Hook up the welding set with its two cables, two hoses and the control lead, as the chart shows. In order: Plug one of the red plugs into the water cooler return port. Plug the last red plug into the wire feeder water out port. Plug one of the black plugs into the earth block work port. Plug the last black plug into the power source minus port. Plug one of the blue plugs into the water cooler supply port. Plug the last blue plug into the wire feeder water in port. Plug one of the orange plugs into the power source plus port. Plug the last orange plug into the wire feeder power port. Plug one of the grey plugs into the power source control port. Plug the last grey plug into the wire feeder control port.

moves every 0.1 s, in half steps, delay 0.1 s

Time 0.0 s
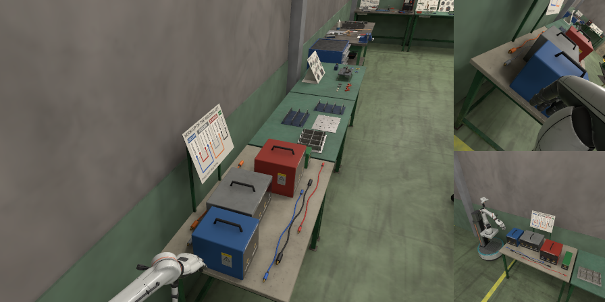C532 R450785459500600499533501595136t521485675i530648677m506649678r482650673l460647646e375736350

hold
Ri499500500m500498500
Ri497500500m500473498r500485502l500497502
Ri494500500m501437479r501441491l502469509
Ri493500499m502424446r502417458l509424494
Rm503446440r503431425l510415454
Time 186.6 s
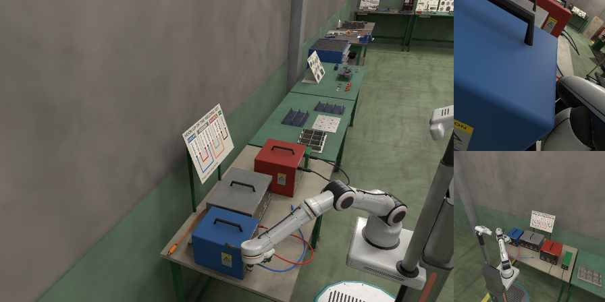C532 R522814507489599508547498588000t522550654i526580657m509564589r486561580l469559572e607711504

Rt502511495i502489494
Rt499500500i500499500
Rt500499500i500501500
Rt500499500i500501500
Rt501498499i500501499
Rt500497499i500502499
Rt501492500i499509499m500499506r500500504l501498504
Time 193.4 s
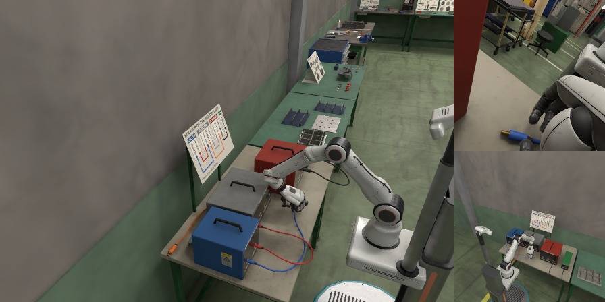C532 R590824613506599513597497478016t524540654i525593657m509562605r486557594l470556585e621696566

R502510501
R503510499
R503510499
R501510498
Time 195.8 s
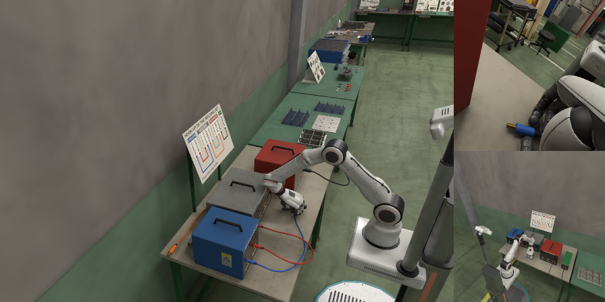C532 R590831614505599513598497478009t524544654i525588656m509562605r486557594l470556585e619700568

Rt500502501i500495500
R503500499t500503501i500495500
Ri500495500
Rt500499500i500499500
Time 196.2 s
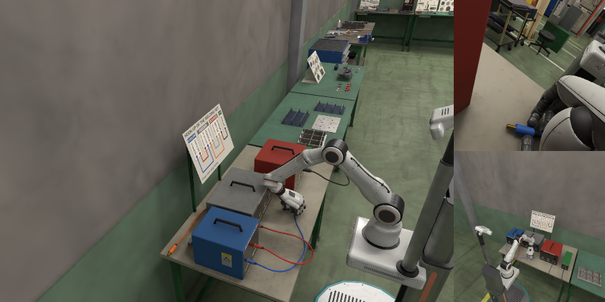C532 R590831614505599513598497478004t524547654i526583657m509562605r486557594l470556585e619700568

Rt500506497i501493496m500500498r500500498l500500498
Rt502514494i503486492m500500495r500500496l501500496
Rt502520491i504481489r500500496
Ri503483490m500500495r500500496l501501496
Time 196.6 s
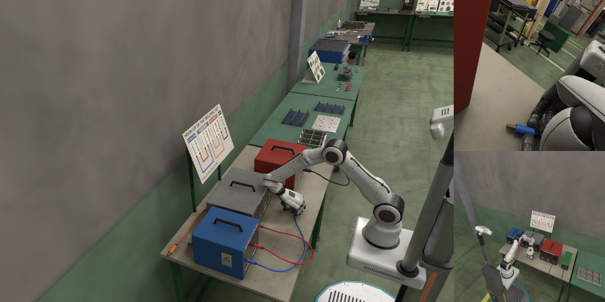C532 R590831614506599513598497478001t525549653i526580656m509562603r486557592l470556583e619700568

Rt502520491i503482490m500500496r500500496l501501496
R503494499i504482490m500500496r500500496
R503486499503500499500m500500496r500501496l500501497
R501476498507500499500m500500496r500501496l500501497
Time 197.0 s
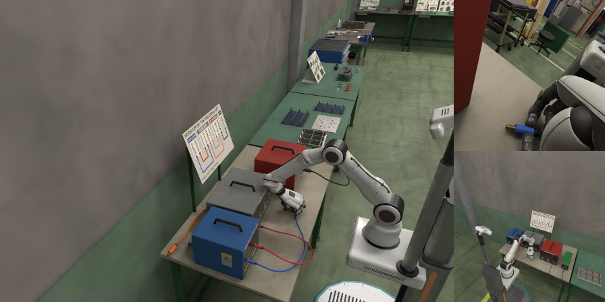C532 R590831614506599513598497478000t524550654i529580656m509562597r486557586l470557578e619699568

R502468496512500499500m500500496r500501496l500501497
R502460496512502499500m500501496r499501496l500501497
R501458498512502497500
R501464498511500496500t503520490m500502498r499502498l500501498
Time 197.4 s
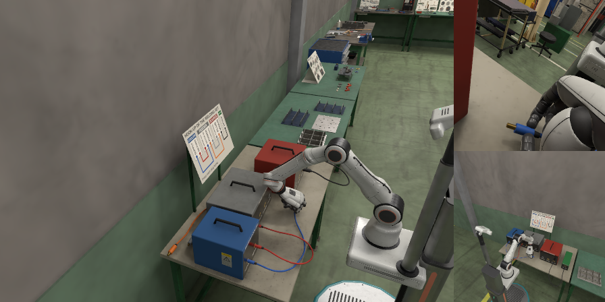C532 R590824614506598520598498478000t524550654i526580656m509562591r486558582l470558574e621696564

R502474496508500497500
R501484498505500498500
Rm500500499r500502499
hold
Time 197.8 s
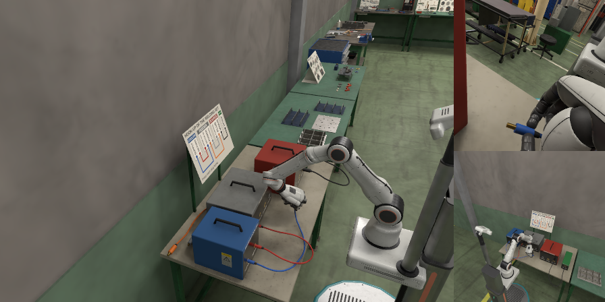C532 R590818613508596526597498478001t525550654i526580656m509564589r486560580l469559572e622693562

hold
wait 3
R501500498
hold
hold
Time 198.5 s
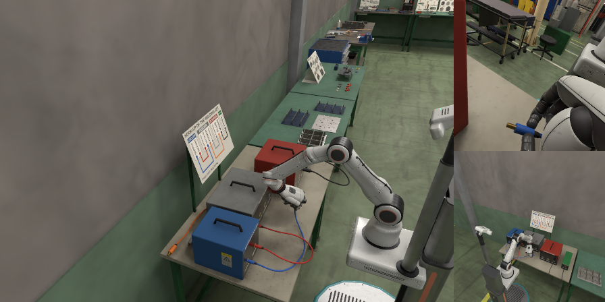C532 R590818613509596526597497478001t525550654i526580656m509564589r486561579l469559572e622693562

hold
R502494496500498500500
R500492491502494501500
R496486485502486501500
R493482477503480499500
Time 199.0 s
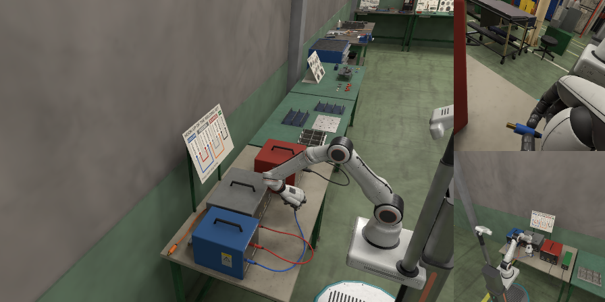C532 R589818613508596527598498480001t525550654i526580656m509564589r486561579l469559572e622693561

R490476469504476500500
R490472465504472500500
R487468461504466500500
R485468456505464498500
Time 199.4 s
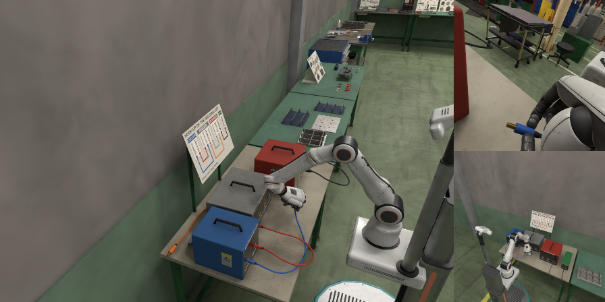C532 R587813607503595530600498498001t525550654i526580656m509564589r486561579l469559572e625687554

R484470453507464499500
R484474453507464499500
R485480456503464499500
R487486459501464498500
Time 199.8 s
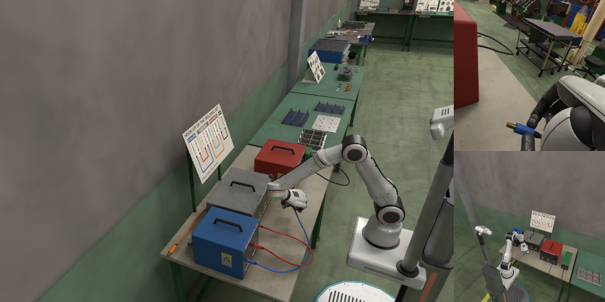C532 R582807598495594534597496525001t525550654i526580656m509564589r486561579l469559572e631681544

R488492464500464500500
R486494463497464501500
R486498463497464501500
R487500466497464501500
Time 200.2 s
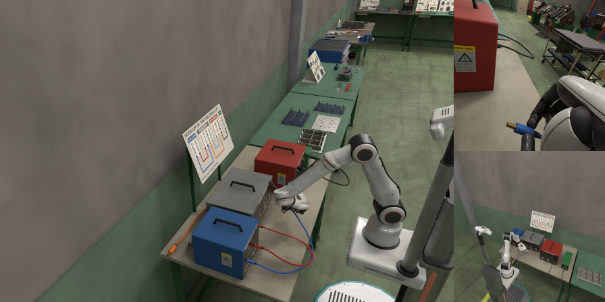C532 R578805589486594531586496551001t525550654i526580656m509564589r486561579l469559572e637677538

R487504466497464501500
R487506466497464501500
R486510467498464499500
R485514469496466498500
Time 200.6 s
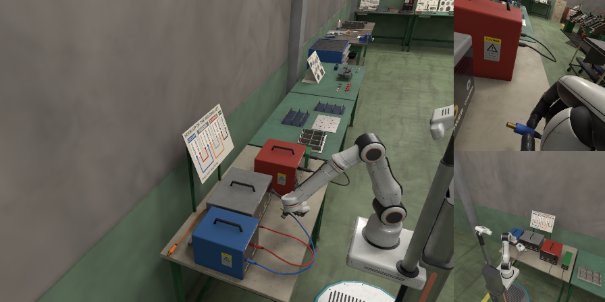C532 R574806581478594525569497572001t525550654i526580656m509564589r486561579l469559572e642675534

R483520475491478491500
R483522484486492483500
R485522493485500480500
R491518500488502484500
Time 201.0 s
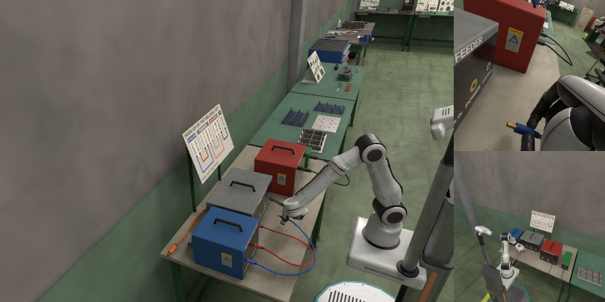C532 R570811575481597516556497583001t525550654i526580656m509564589r486561579l469559572e640676533

R497512501493500490500
R501504503
R504500502498498499500
hold
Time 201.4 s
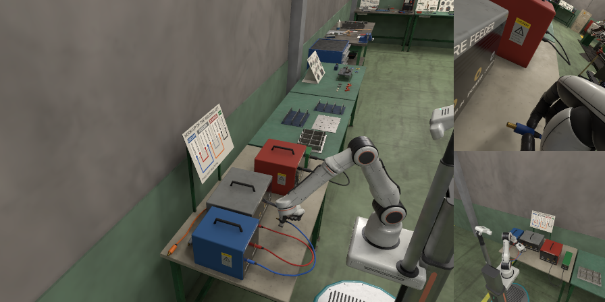C532 R569814574489599511556497583001t525550654i526580656m509564589r486561579l469559572e635678534

R502498501
hold
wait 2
R496498505
R487498510
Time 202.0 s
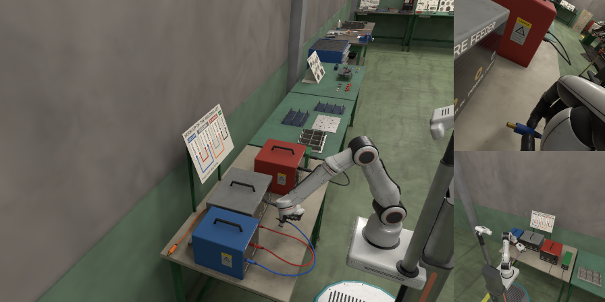C532 R569814574489599510555498583001t525550654i526580656m509564589r486561579l469559572e635678534

R474498515500498500500
R464498517502496501500i504482491
R464500517502496501500
R467498516500496500500
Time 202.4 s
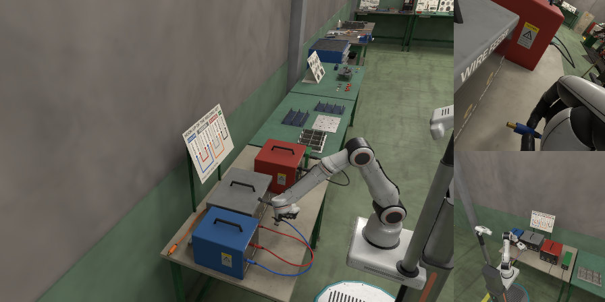C532 R563814578489599510554497584001t525550654i526580656m509564589r486561579l469559572e631680535

R480498511
R491498505
R499498502
R502496501501498503500
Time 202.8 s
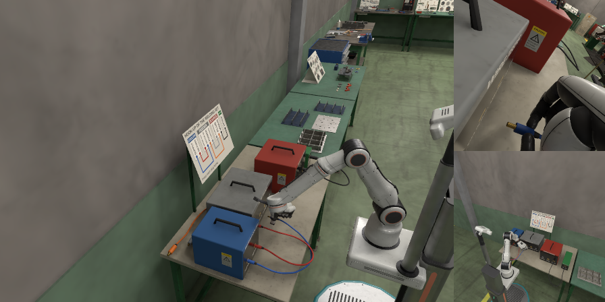C532 R558814579490599510553497585001t525550654i526580656m509564589r486561579l469559572e628682536

hold
hold
R493498506
R485498509
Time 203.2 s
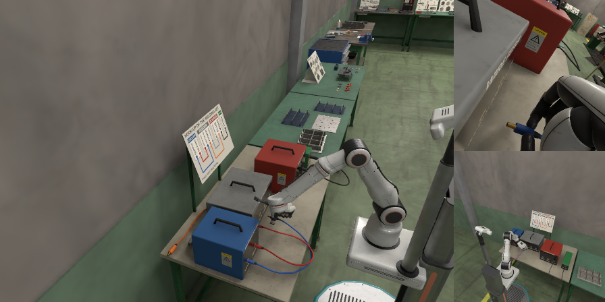C532 R558814579489599510552497585001t525550654i526580656m509564589r486561579l469559572e629682536

R475498513
R469498515500498500500
R475498513
R489498506
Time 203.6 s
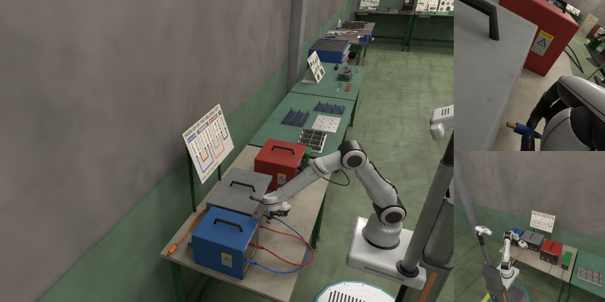C532 R552814582489599510552497586001t525550654i526580656m509564589r486561579l469559572e625684537

hold
R502498501
hold
hold
R502496501
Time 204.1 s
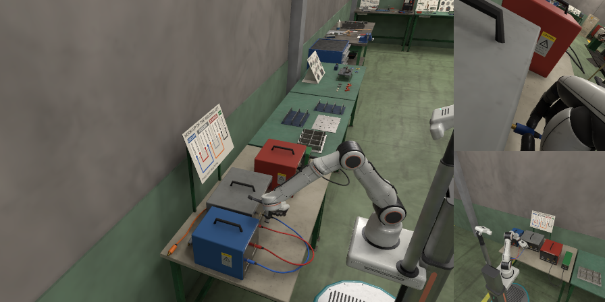C532 R551814583489599510552497586001t525550654i526580656m509564589r486561579l469559572e624685537

R499496502
R494496504497498501500
R491498505
R493498506
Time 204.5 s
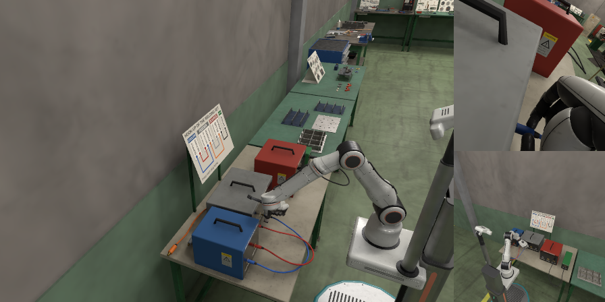C532 R550814583488599509551498586001t525550654i526580656m509564589r486561579l469559572e624685538

R494498504
R494498504
R493496506
R490496507
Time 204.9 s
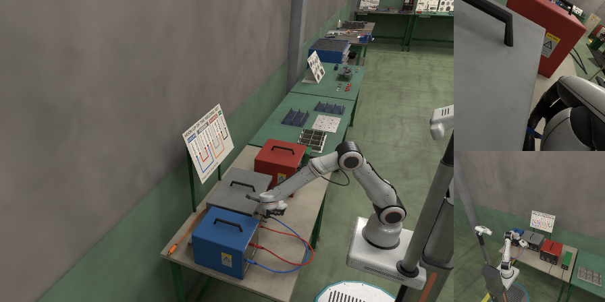C532 R548814584489599509551498586001t524550654i526580656m509564589r486561579l469559572e623686538

R491496505
hold
hold
R497496503
R492496503502496501500
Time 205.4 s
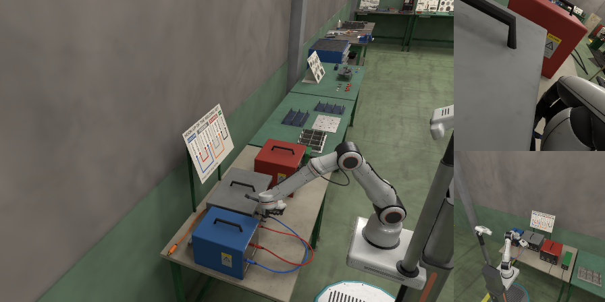C532 R547814584489599509551498586000t524551654i526580657m509564589r486561579l469559572e623687538

R489496504
R489496504500496500500
R489496506
R486496507
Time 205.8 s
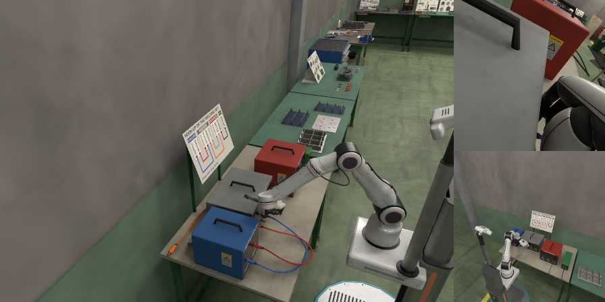C532 R546814585489599509549498587000t524551653i526580657m509564589r486561579l469559572e622687538

R483496508
R482496507
R481496509
R479496508t506518491i504481488
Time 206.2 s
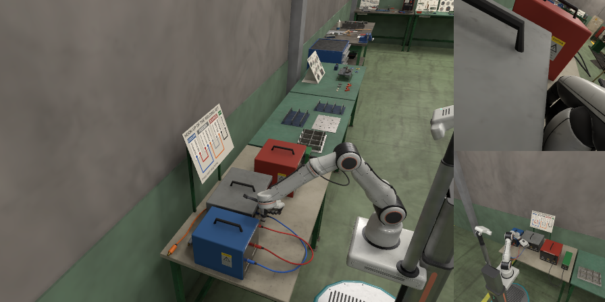C532 R545814585489599509549498587000t521551653i526580657m509564589r486561579l469559572e621688539

R479496508
hold
hold
hold
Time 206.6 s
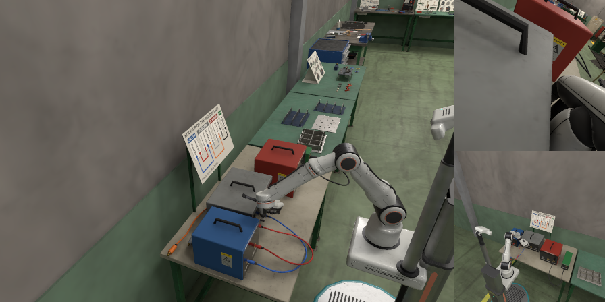C532 R543814586488599509549498587000t518552653i527580656m509564589r486561579l469559572e620689539

R492498503
R495498502
R497498503
hold
hold
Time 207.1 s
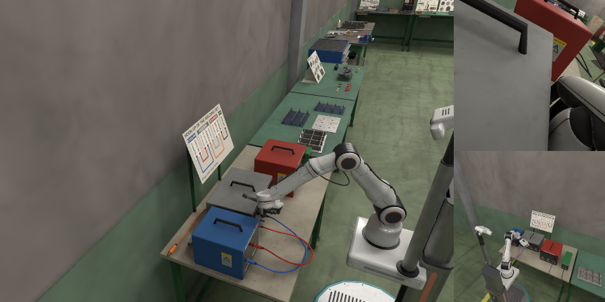C532 R544814586488599509549498587000t519552653i527580656m509564589r486561579l469559572e621688539

R497498501
hold
R497498501
hold
hold
R500498500
hold
hold
hold
hold
R502498501
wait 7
Rt504513494i502486492
Rt501504498i500496498
Rt500499500i500501500
Rt500499500r501500500l499500500
Rt501498500i501502500
Rt501498500i500502500
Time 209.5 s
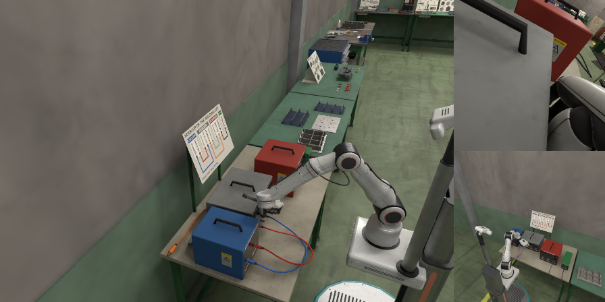C532 R544814586488599509549498587002t519549653i527582657m509564589r487561579l468559572e621688539

Rt502495501i499506500m500499503r499499502l501500502
Rt503496501i498506500m500498509r499499505l502497507
Rt503498501m500497511r499498505l501498505
Ri499501500m500499510r500497509l501498507
R504498500t502501500m500500507r500499505l501499506
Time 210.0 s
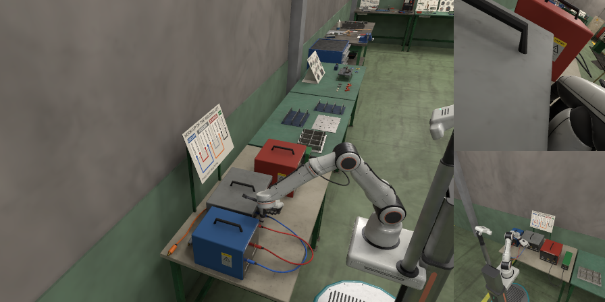C532 R544814586488599509549498587009t522545654i525588657m509562597r486560584l469557577e621688539

R511500496m500500503r500501505l501499506
R517502492500498500500m500501503r500500503l500500503
R521502492500496500500r500500503l500500502
R518502493r500499502
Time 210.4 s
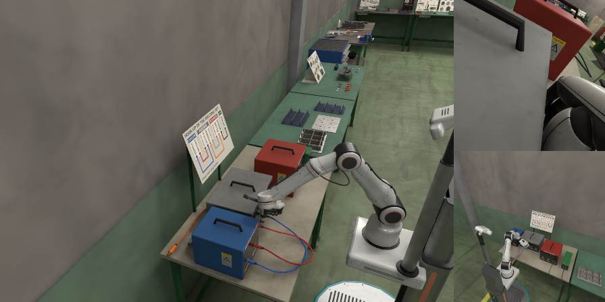C532 R545814585488599509548498588008t524546654i525588657m509561603r486558591l469556584e622687538

R513500495r500499502
Rl501500500
hold
Rt500503500i500496500
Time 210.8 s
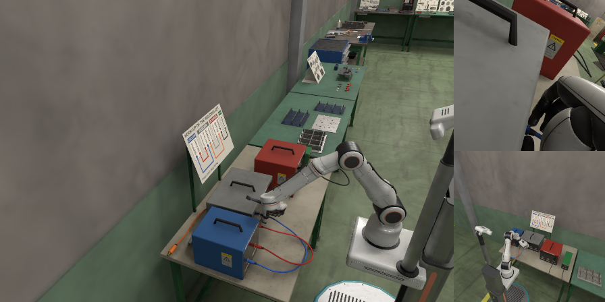C532 R548814583488599509547498588008t524546654i525588657m509562605r486557594l470556585e624686538

Rt500504500i500495500
Rt500504500i501495500
Rt500503500i501495500
Rt500503500i501495500
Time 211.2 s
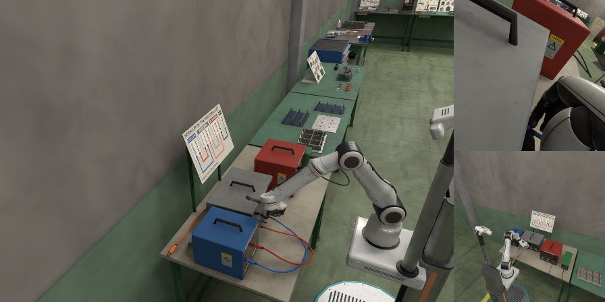C532 R548814583488599509547498588002t524549654i526583657m509562605r486557594l470556585e623686538

Rt500501499i500496498r500500499
Rt501508495i501491494m500500496r500501496l500500497
Rt502515492i503485490r500500496l501500496
R502498501t502517491i503484490m500500495r500500496
R502496501500498500500t503517493i504483491m500500495r500500496l501501496
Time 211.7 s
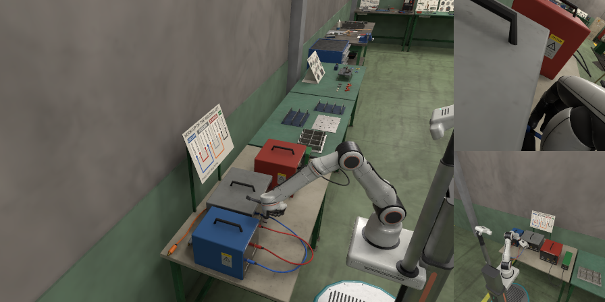C532 R548815583488599509547498588000t524551653i526580656m509562602r486557591l470556582e623686538

R499496502t504518492i504482490r500500496
Rm500500496r500501496l501501497
Rt502519491i497481489m500500496r500501496l500501497
Ri504481490m500500496r499501496l500501497
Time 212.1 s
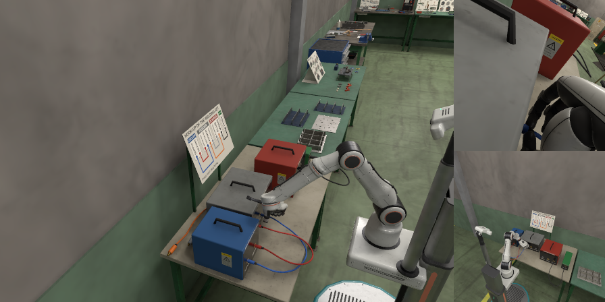C532 R548815583488599509547498588000t523553653i526579655m509562596r486557586l470557578e624686538

R494498504m500500496r499501496l500501497
R488498503t503519490m500501496l500501497
R488498503
R486498502i504480489m500501498r500502498l500501498
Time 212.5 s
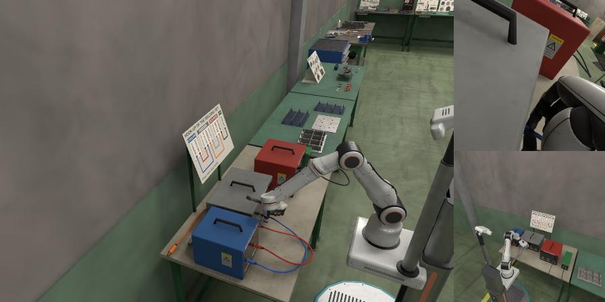C532 R548815583489599509547498588000t523554653i526579656m509563591r486558581l469558574e623686538

R485496504
R484496506
R484496506
R484496506
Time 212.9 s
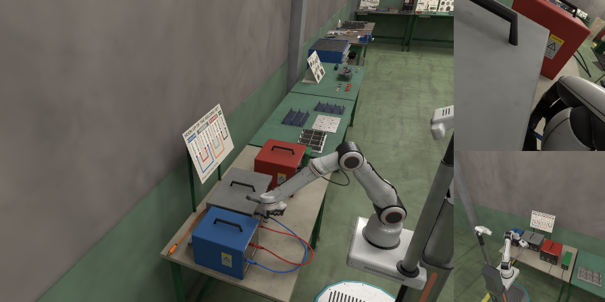C532 R547814584488599509547498588000t523554653i526579656m509564589r486560579l469559572e623686538

R483496508
R483498508
R482498507
R479500508
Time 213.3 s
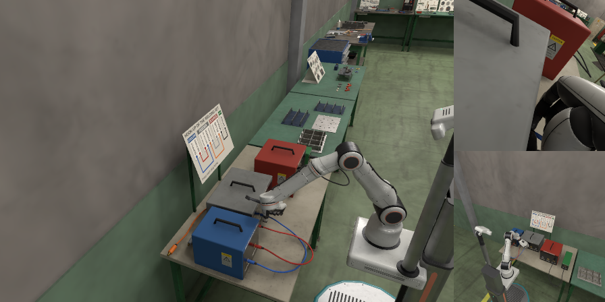C532 R547814584488599509547498588000t522554653i526579656m509564589r486560579l469559572e623687538

hold
R477498507
R474498508
R472496509
R499502502500500500500
R499502502
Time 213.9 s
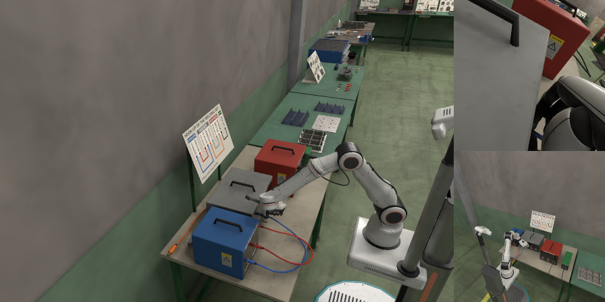C532 R547814584488599509548498588000t521554653i526579656m509564589r486560579l469559572e622687538

hold
hold
hold
hold
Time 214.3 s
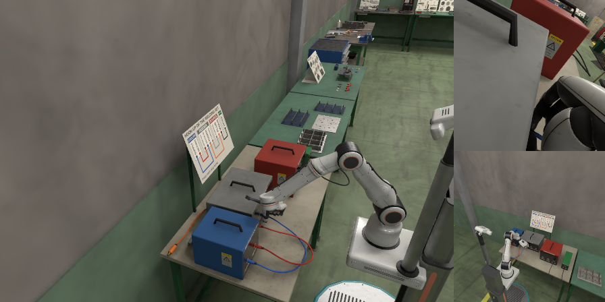C532 R547815584488599509548497587000t522554653i526578656m509564589r486560579l469559572e623686538

hold
R497500503
R499500502
hold
R500500500
R502500501
hold
R503500499
R504500500
hold
R505500498
R507500499
hold
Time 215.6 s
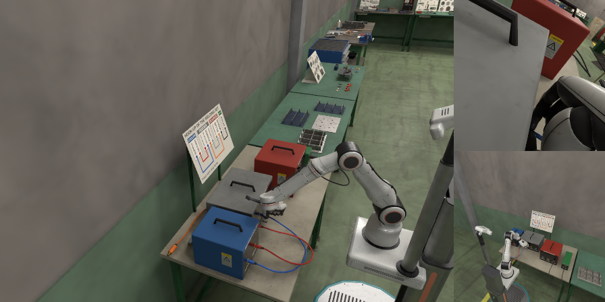C532 R547814584488599509548498588000t523554653i526578656m509564589r486560579l469559572e623686538

R507500499
R508500497
R510500498
hold
R510500498
R512500497
hold
R502498501
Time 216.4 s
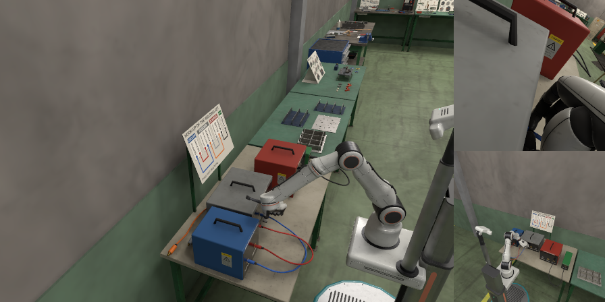C532 R548814584488599509548498588000t524553654i526578656m509564589r486560579l469559572e623686538

R502500501
hold
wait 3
Rt504520490r499501500
Rt503515492i503486492m500500502r499500502l501499502
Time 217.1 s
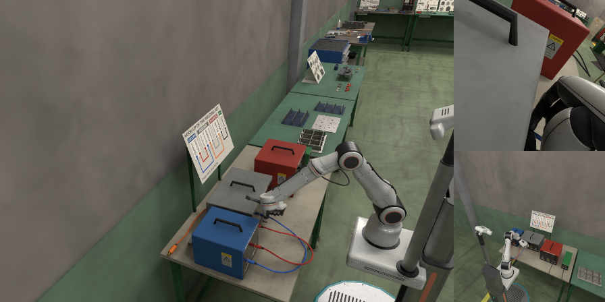C532 R548814584489599509548497588000t524553654i526578656m509564589r486560579l469559572e623686538

Rt502503498i501499497m500500506r500499502l501498505
Rt501492500i498510500m499499510r500498508l501497510
Rt500490501i498512501m499500509r500497512l501498506
Rt500489503i497512502m500499506l500499503
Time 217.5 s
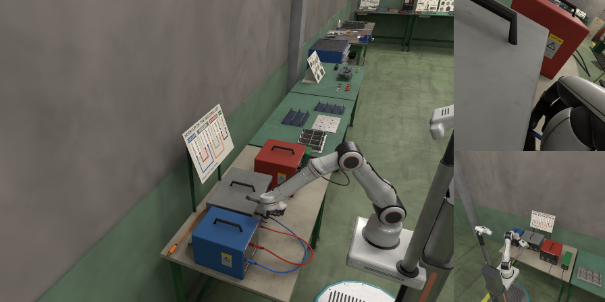C532 R548815584489599509548497588002t525550653i526583655m509563597r486558586l469556580e623686538

Rt500495501i499505501m500500503l500500502
Rt500499500i499500500m500500503
Rm500500503l501500502
Ri500499500m500500503l501500502
Rt500501500
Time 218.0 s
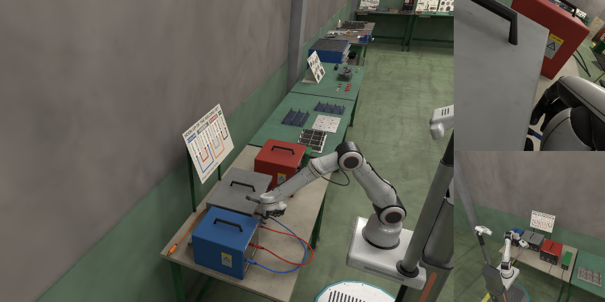C532 R548815584489599509548497588012t524543655i524591657m509562603r486557593l469556583e623686538

Rm500500502l501499502
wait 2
R504492500
R507482499
R511464496
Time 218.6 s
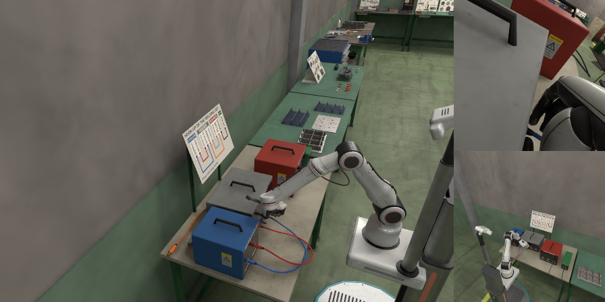C532 R548814584488599509548497588012t524543655i524591657m509562605r486557594l470555585e623686538

R516450494
R521440492500492500500
R522436490498484499500t500498500i500501500
R525440489498474499500t499493500i499507500
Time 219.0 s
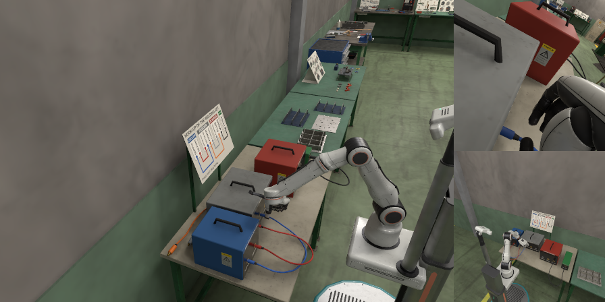C532 R551803582488599509544498590012t524543655i524591657m509562605r486557594l470555585e631681537

R525446489498468499500
R525448487497464497500
R525446487497462497500t500498500
R525446487498462499500
